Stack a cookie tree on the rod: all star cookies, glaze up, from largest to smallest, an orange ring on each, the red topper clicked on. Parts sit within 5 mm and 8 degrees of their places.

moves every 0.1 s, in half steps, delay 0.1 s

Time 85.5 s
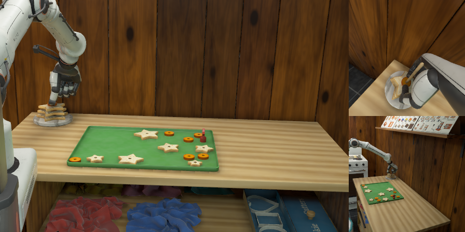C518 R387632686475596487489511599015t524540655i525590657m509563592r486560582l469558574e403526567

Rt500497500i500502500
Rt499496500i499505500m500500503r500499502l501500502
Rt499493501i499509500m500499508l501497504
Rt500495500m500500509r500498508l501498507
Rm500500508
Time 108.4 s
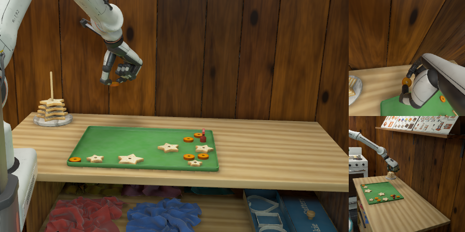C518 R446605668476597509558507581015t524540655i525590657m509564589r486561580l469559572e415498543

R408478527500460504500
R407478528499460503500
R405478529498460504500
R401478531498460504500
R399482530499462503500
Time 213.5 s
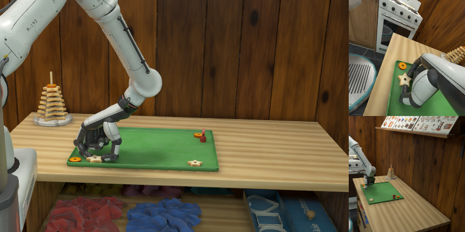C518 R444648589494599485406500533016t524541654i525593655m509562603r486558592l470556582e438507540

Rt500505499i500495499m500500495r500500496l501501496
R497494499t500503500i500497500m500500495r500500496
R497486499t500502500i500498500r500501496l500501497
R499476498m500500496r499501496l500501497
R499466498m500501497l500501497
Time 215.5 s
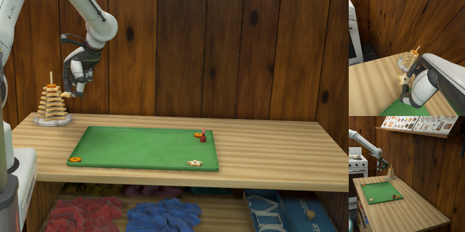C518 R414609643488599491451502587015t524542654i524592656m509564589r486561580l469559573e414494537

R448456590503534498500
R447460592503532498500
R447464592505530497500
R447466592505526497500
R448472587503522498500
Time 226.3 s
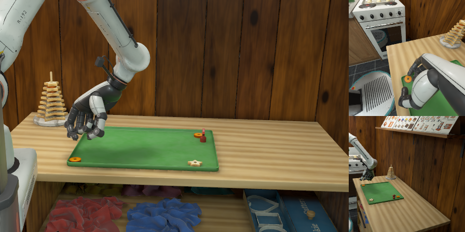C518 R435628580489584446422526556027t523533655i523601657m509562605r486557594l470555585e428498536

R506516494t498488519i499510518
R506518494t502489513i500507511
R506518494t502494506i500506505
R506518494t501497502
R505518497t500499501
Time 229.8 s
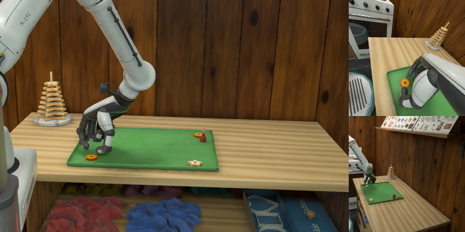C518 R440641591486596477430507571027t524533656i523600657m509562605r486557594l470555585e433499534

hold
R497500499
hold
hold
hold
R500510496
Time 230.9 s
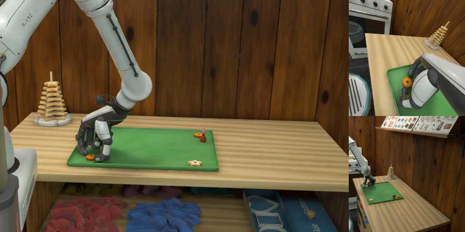C518 R439647591486597481431504572026t523533655i524600656m509562605r486557594l470555585e435501535

Ri500501501
hold
Rt501504500i500499501
R501502497t501510500i500493501
Rt501513500i501489501
Ri501489501
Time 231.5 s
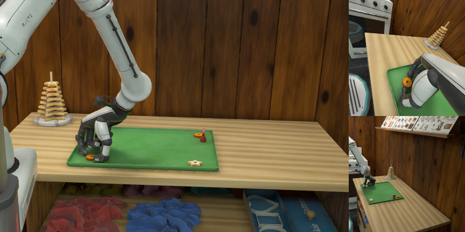C518 R439647591486597482431503572021t524537655i524597656m509562605r486557594l470555585e435501535

Rt500495499i500501500
Rt500497498i500499498m500500499r500500499l501500499
Rt500501498i501497498m500500495r500500496l501501496
R499500498t500506498i501493498
Ri501494499m500500495r500500496l501501496
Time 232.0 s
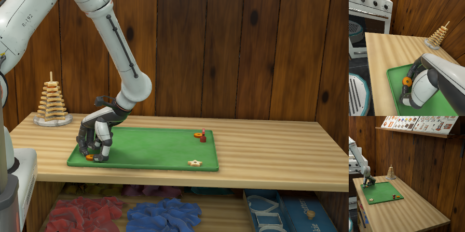C518 R440648591486597482431504572016t524539654i525592655m509562603r486557592l470556583e435501535

Rt501506499i501494499m500500496r500500496l501501497
Rm500500496r500500496l501501497
Rm500500496r499501496l500501497
Rt500507498i500494498m500500496r499501496l500500497
R499496498i501494498m500500496r500501496l500501497
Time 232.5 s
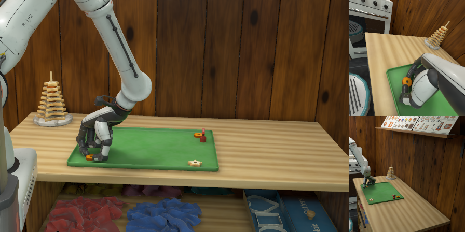C518 R440647591486597482431504572015t525540654i525590656m509562596r486557586l470558577e435501535

R499488498m500500496r500501496l500501497
R499478498
R497468499m500502498r499502498l500501498
R494462506500502500500
R489460516500504500500
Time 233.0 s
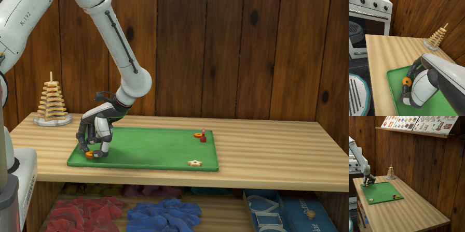C518 R440643591486597482431504572014t524541654i525590656m509563590r486559581l469559573e433499533

R478456537499508498500m500500499r500502499
R467452556497512499500
R459450570497516499500
R456450580500518500500
R453448584502520499500
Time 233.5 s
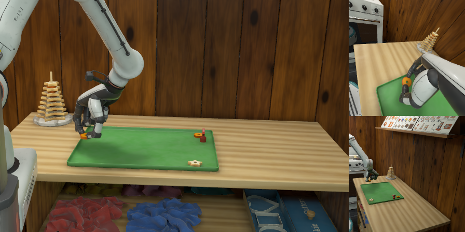C518 R433631603485597481438506578015t524541655i525590656m509564589r486561579l469560572e425494532

R451448587500520500500
R451450587502520499500
R451452587502520499500
R452452585502520499500
R451450587502520499500
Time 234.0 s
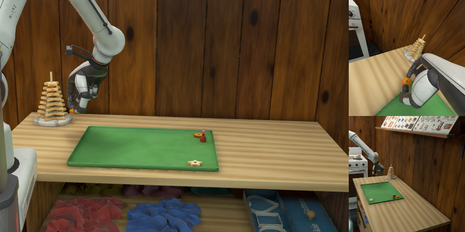C518 R420618627483597483453508588015t524541655i525590656m509564589r486561579l469560572e416492534

R451452587502520499500
R451454587502520499500
R453456586502520499500
R451456587502520499500
R451460587502518499500
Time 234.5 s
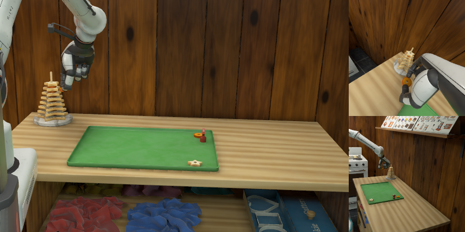C518 R406606651481597484471510595015t524541655i525590656m509564589r486561579l469560572e409495541

R449462591502518499500
R450468590502516499500
R452472589503516501500
R457482579503512501500
R467494561502508499500
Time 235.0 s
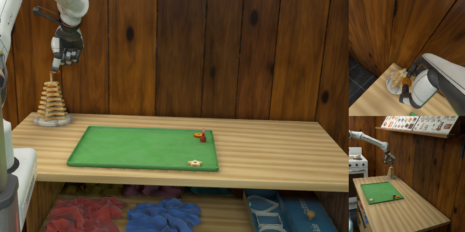C518 R392597676479597486486511598015t524541655i525590656m509564589r486561579l469560572e404505553

R477500543
R487504525
R496502509
R501500502503500501500t501505498i500495498
Rt501503499i500497499
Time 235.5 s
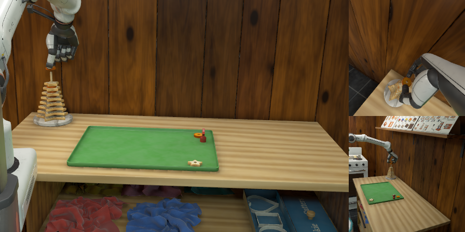C518 R387597686479597486489512599015t524541655i525590656m509564589r486561579l469560572e401513560

Rt501502499m500500502r500499501l501499501
Rm500500503r500499502l501499502
Rm500499503r500499503l501499503
Ri500498499m500499503
hold
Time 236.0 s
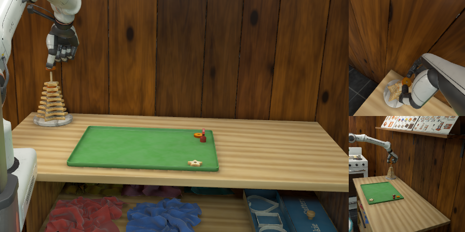C518 R387597686479597487489511599015t525540655i525590656m509563592r486560582l469558574e401513560

hold
R502498499
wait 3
R501504497
R501512497
R501518497
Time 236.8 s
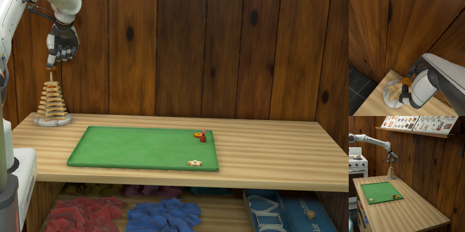C518 R387597687479597487489511599015t525540655i525590656m509563593r486560583l469558575e401513560

R501522497
R501532497
R501542497
R501536497
R501522497
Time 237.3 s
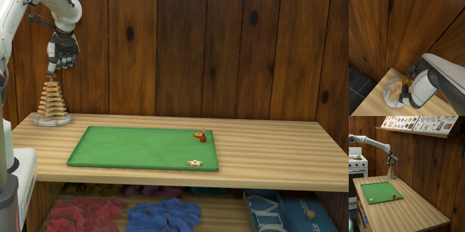C518 R387606686479597487489511599015t525540655i525590656m509563594r486560583l469558575e401515561

R501508497
hold
hold
hold
Rt500501500i500499500
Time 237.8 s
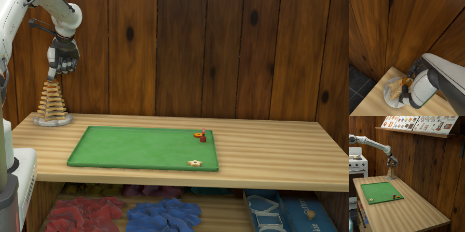C518 R387609686479597487489511599015t525540655i525590656m509563594r486560583l469558575e402516562

Rt500499500i500501500
Rt500498500i500502500
Rt500497500i500503500
Rt499496500i499505500m500500502r500499502l500499502
Rt499493500i499509500m500499507r500499503
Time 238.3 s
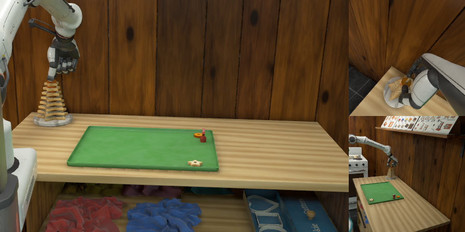C518 R387609686479597487489511599018t525538655i525592656m509563594r486560583l469558575e402516562

Rt499495500m500500508l500499502
Rt499497500m500500508r500500503l500499502
Rl500500502
R499496498m500500503r500500503l500500502
R502486499r500500503l501500502
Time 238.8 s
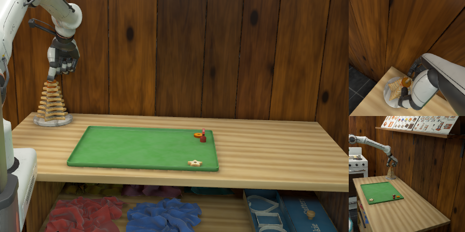C518 R387609686479597487489511599028t524532655i524601656m509562604r486559587l469557579e402516562

R506470499l501500502
R509444499r500500503l500500502
R511426495l500500502
R517414489500504500500r500499502l500500502
R526420481500510500500r500499502
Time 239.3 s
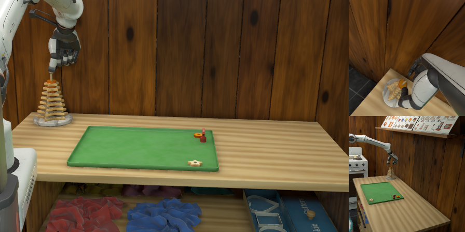C518 R389598686479597488489510599028t523532655i524601656m509562605r486559592l469557582e402513560

R542440465502518499500l501499501
R559464447501528497500r500499501l501499501
R570488435501534497500l501499501
R572502431502536496500
R577512428501536494500
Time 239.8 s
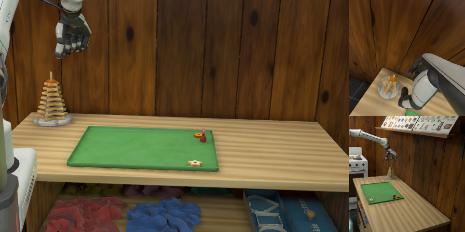C518 R402585676478597494510509599028t523532655i524601656m509562605r486557594l470556584e404498546

R582518427500536496500
R585524428500534496500
R585528428499532494500
R583528429497532495500
R581528430497532495500
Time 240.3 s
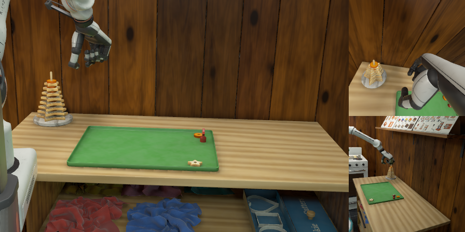C518 R424590658480598503542506590028t523532655i524601656m509562605r486557594l470555584e405487530

R585530428499532494500
R583530429499530494500
R582532432497530495500
R583532434497530495500
R582532432497530495500
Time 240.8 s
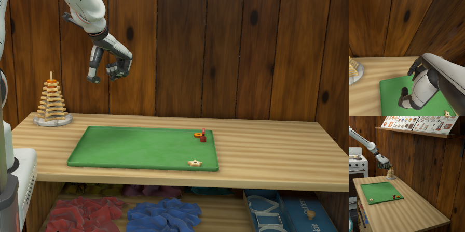C518 R446598640484598508567505574028t523532655i524601656m509562605r486557594l470555584e407484521

R582530432497530495500
R582532432497530495500
R585534432499530494500
R583534434499530494500
R582534435497530495500
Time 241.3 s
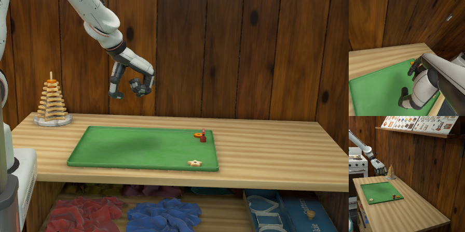C518 R469607622489599510585504553028t523532655i524601656m509562605r486557594l470555584e411483518

R583534434497530495500
R582534435497530495500
R583534434497530495500
R582534435497530495500
R578534437495528496500
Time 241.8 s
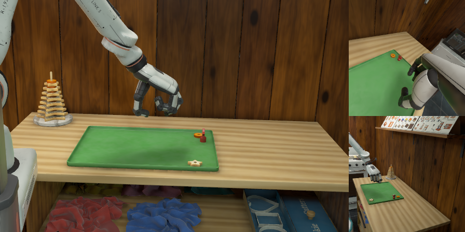C518 R492617604494599511596502527028t523532655i524601656m509562605r486557594l470555584e418485519

R576534441495526496500
R567530449498522497500
R562530452498522497500
R557530455498518497500
R551530461498514497500
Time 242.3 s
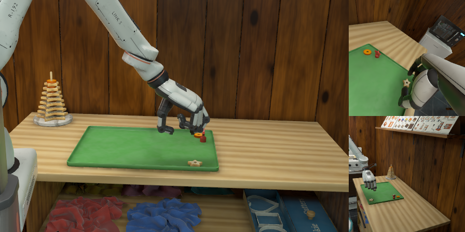C518 R511626589498599510600502505028t523532655i524601656m509562605r486557594l470555584e428490522

R536526470498510497500
R523520481
R509510492
hold
hold
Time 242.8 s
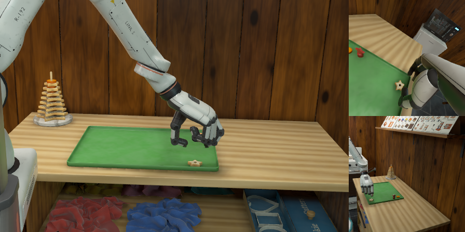C518 R520632582499600509600501498028t523532655i524601656m509562605r486557594l470555584e434493523

hold
R499500498
hold
R499504498502500499500t500505500i500496501
R499512498504500500500t500505499i500498500r500500499
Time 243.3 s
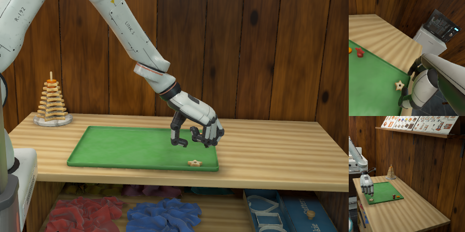C518 R520632582500600509600500498028t523532655i524601656m509562605r486557594l470555584e434493523

R500528496507500500500t501504500r499500500
R501546490509500499500t500501500i500499500
R499554491511500498500t500502499i500496499m500500498r500500498l500500499
R497552495509500499500t500499500i500499500m500500501r501500500l500500501
R496538498t500502499i500498499m500500499r500500499l500500499
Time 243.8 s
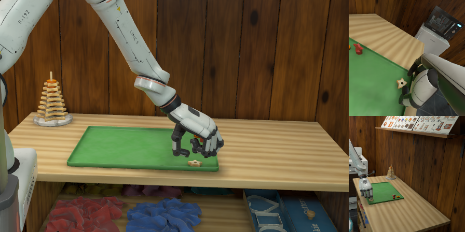C518 R521642581500599515600500498021t524537654i524597656m509562605r486557593l470555584e438497525

R499524498t500499501i500500501m500500501r500500501l500500501
R500512500
hold
Ri500501500l501500500
hold
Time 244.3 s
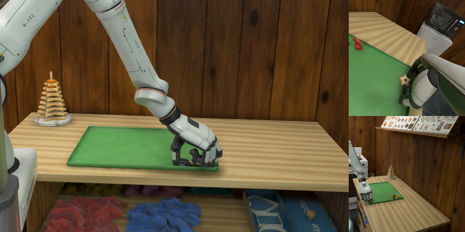C518 R521648581500599517600500498020t524537654i524596656m509562605r486557594l469555585e441500527

hold
Rt501505500i501494500
Rt501511500i501488500
Rt501508500i501492500
Rt500501499i500500499m500500499r500500499l500500499
Rt500502498i500498497m500500496r500500496l500500496
Rt501504498i501496497m500500495l501500496
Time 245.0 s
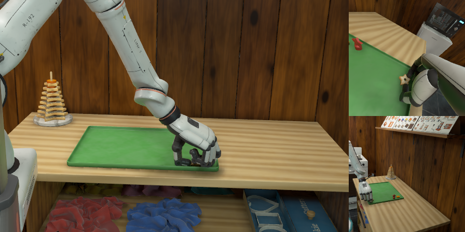C518 R521648581500599517600500498012t524543655i525590657m509562605r486557593l470555584e441500527

Rt500502499i500498499m500500495r500500496l501501496
Rt500502500i500498500m500500496r500500496l501501496
R499496498m500500496r500500496
R499492498m500500496r500501496l500501497
R497482499i500497500m500500496l500501497
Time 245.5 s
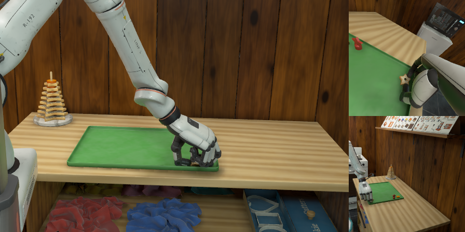C518 R521648581500599516600500498012t524543654i525590656m509562597r486557586l470556578e441500527

R497468499
R499450498t500503499m500501498r499502498l500501499
R499432498
R492424503500498500500i501496498
R482428509500494500500t501504499r500501499
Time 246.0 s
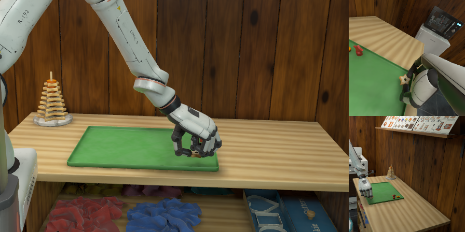C518 R521638581501599517600499498012t524543654i525590657m509563593r486559583l469558575e436495523

R465436524498486501500t501505499m500500499r500501498l500500499
R446442541498478501500i501495499m500501498l500501498
R429448556498470501500t501506498i501495498m500501497r500501498
R417454564498466501500t501507498i501494498
R415462568499464503500i501493497r499501498
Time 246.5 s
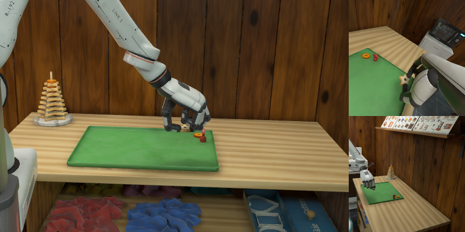C518 R510621590499599516599499513012t525544654i525589656m509564591r486560581l469559573e425487517

R415470568499464503500l500500499
R411472570499464503500t500507497
R413474569499464503500
R413478569499462503500
R413480571501462502500
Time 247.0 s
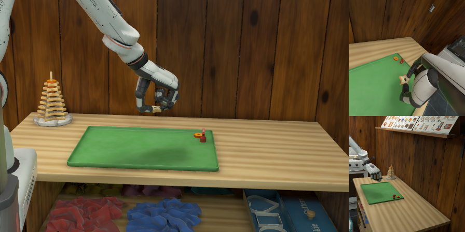C518 R487611608494599513590500544011t524544654i525589656m509564590r485561579l468559572e415483515

R413480571501464502500
R410480571501464502500
R406482573501462502500
R411484572500464500500
R411484572499464503500
